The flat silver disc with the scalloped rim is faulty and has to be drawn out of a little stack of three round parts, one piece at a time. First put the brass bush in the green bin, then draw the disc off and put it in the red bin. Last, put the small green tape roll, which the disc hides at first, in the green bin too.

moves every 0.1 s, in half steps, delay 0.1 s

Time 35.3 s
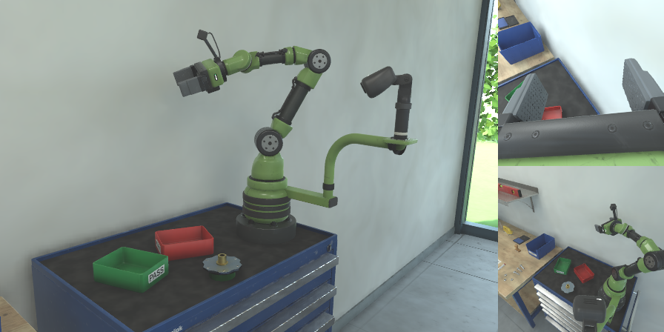C512 R451505531408533481472475593094

hold
R500508490500496497500
R503520474499488492500
R505536458498478486500
R506548444498472480500
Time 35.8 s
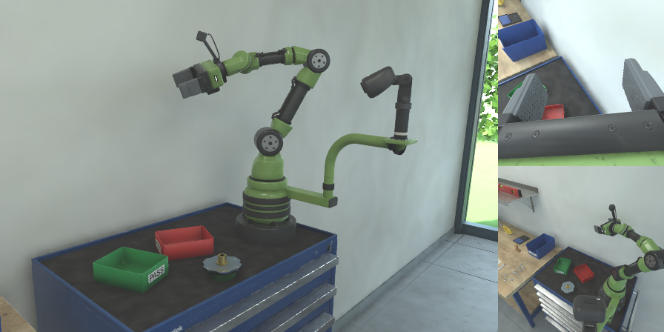C512 R452508527410537476466476591094

R509556433496466476500
R511562427495464473460
R514566424494462472460
R515568423494462472464
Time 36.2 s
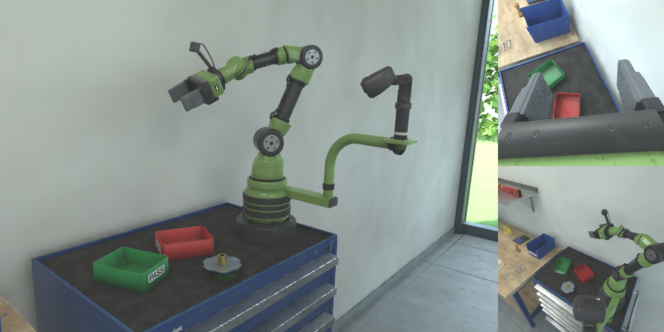C512 R453518516423548458446485583060

R518572422494462469500
R521572422494464469500
R523578419492464468500
R527582417491464470500
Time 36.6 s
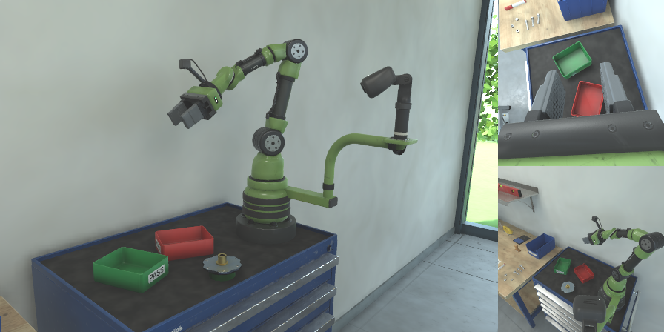C512 R456531502443558442428499569046

R531590415491466470500
R537596414492468471500
R543602417495470473500
R549606422500472477500
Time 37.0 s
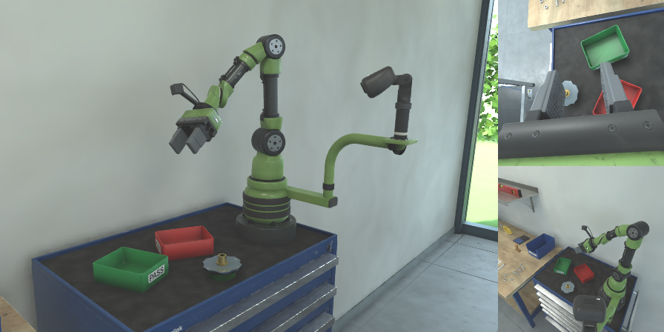C512 R462547488466563430417516554046

R556610429505474484500
R564612438512476491500
R569612448518474499500
R571612454522474507500
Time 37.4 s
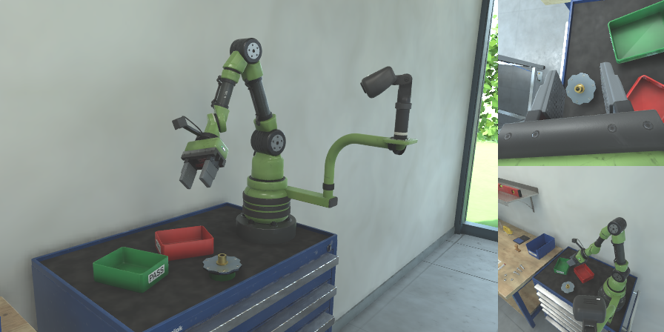C512 R472565476481569430411519542046

R569614460524472514500
R563616465525472520500
R548608474521476522500
R532592482515482517500
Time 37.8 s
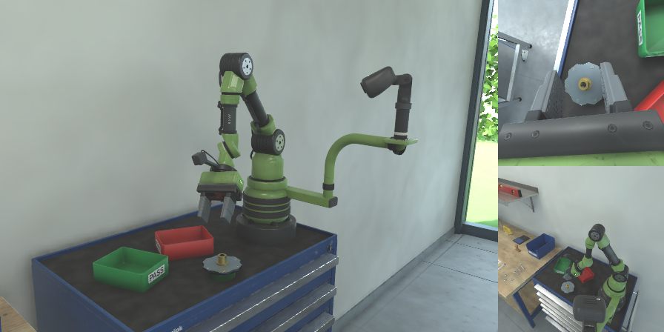C512 R482584470485576437405505530046

R517564491507490511500
R507536498
hold
hold
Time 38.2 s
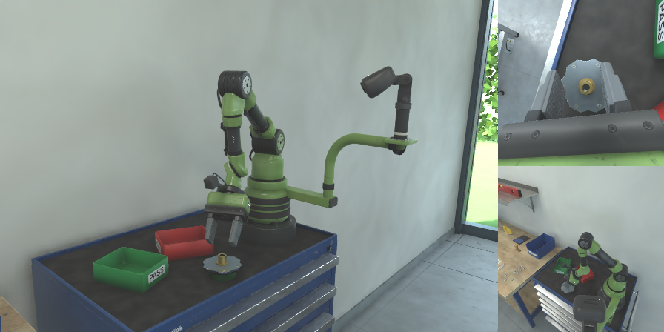C512 R484593469484578439403500526046

hold
R500502500
R500518500
R502536501
R500548503
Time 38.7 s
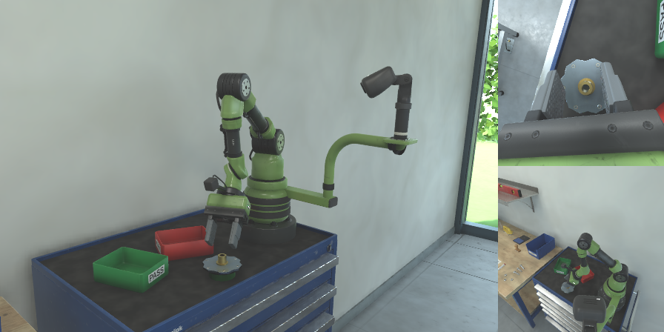C512 R484595469484577439403500526046

R500544503
R500530500
R500514500500500500460
R500504500500500500460
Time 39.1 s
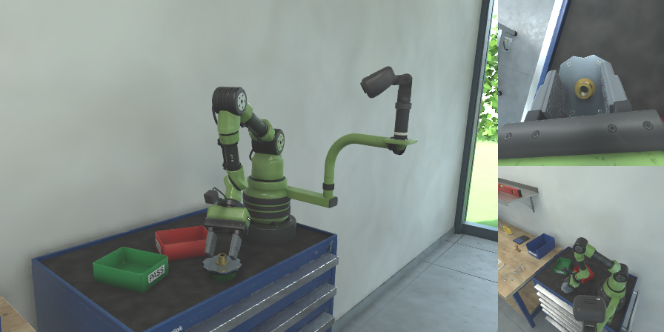C512 R484601469484577439403500526040

R500498500500500500461
hold
R500496500
R499482502
